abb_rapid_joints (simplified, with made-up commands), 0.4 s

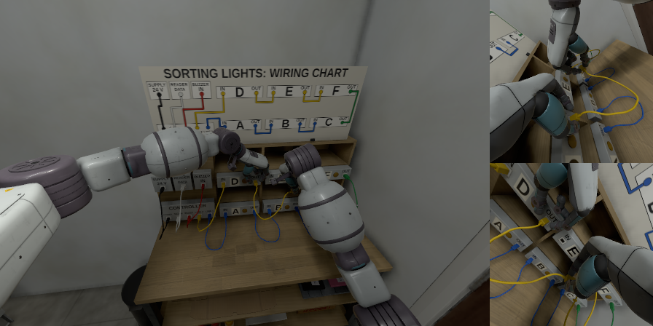R joints 51 16 -19 108 4 -98 1, 765 -203 243, 14 -34 -93, 98 19 8, 2, tips 21 42 153, 24 73 155, 9 56 79. L joints 99 29 -88 84 88 -46 -26, 815 -50 251, 27 0 -96, -25 97 -7, 15, tips 22 -33 153, 23 -83 155, 8 -54 93. Torso joints 539. Base. Head 0 29. Camera 157 0 694, 88 0 -48, 0 -100 0
T_ROB_R: MoveAbsJ [50.9,16.4,-19.4,108.0,4.2,-98.2,0.9], v10, fine, tool0;
T_ROB_R: g_MoveTo 2.4;
T_ROB_R: Set_thumb [21.1,41.8,152.7];
T_ROB_R: Set_index [23.9,73.3,154.9];
T_ROB_R: Set_middle [9.0,56.0,78.6];
T_ROB_L: MoveAbsJ [99.0,28.7,-87.9,83.9,88.4,-46.1,-26.0], v10, fine, tool0;
T_ROB_L: g_MoveTo 15.0;
T_ROB_L: Set_thumb [21.6,-33.3,153.3];
T_ROB_L: Set_index [22.9,-83.0,154.6];
T_ROB_L: Set_middle [8.5,-54.4,92.6];
Set_torso [539.1];
Set_base [0.0,0.0,0.0];
Set_head [-0.1,28.7];

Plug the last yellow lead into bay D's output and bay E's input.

T_ROB_R: MoveAbsJ [49.8,18.6,-16.8,109.8,16.2,-95.9,-8.1], v40, fine, tool0;
T_ROB_R: g_MoveTo 0.0;
T_ROB_R: Set_thumb [23.6,58.0,147.4];
T_ROB_R: Set_index [26.7,56.5,148.8];
T_ROB_R: Set_middle [9.0,56.0,79.0];
T_ROB_L: MoveAbsJ [100.2,30.1,-88.2,87.0,85.5,-46.5,-20.4], v50, fine, tool0;
T_ROB_L: g_MoveTo 15.1;
T_ROB_L: Set_thumb [21.3,-33.7,152.5];
T_ROB_L: Set_index [23.0,-83.5,154.6];
T_ROB_L: Set_middle [8.4,-54.7,92.2];
Set_base [0.2,0.0,0.0];
